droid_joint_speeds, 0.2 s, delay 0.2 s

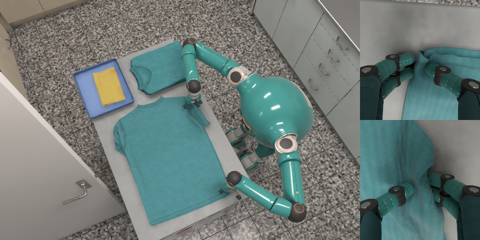R joints 79 88 -30 138 -78 99 73, 364 -254 15, 2 0 -100, -100 2 -2, 14, tips 0 -15 143, 12 15 145, -12 15 145. L joints 112 92 -72 128 103 -87 -119, 415 262 16, 0 0 -100, 100 -2 0, 13, tips 0 15 144, 12 -15 145, -12 -16 145. Torso joints 341. Base. Camera 797 499 1794, -17 -36 -92, -90 44 -1

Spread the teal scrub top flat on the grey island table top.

[0.00, 0.00, 0.00, 0.00, 0.00, 0.00, 0.00, 0.75, 0.000, -0.006, 0.003, 0.000, 0.005, 0.002, 0.000, 0.009, 0.003, 0.00, 0.00, 0.00, 0.00, 0.00, 0.00, 0.00, 0.74, 0.000, 0.012, 0.004, 0.000, -0.008, 0.003, 0.000, -0.007, 0.002, 0.000, 0.000, 0.000, 0.00]
